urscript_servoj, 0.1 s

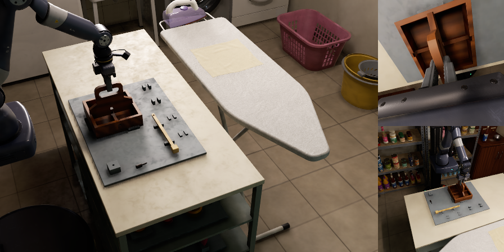R joints -5 34 93 0 52 5, 489 43 170, 0 1 -100, 0 -100 -1, 13. Torso joints 570. Base. Camera 176 -1435 1198, 31 70 -64, 91 -42 -2
servoj([-0.0958, 0.6011, 1.6234, 0.0081, 0.9144, 0.0946])
rq_move(224)
set_torso([0.570])
set_base([0.000, 0.000, 0.0000])

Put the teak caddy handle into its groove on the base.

servoj([-0.0964, 0.6260, 1.6314, 0.0144, 0.8810, 0.0914])
rq_move(254)
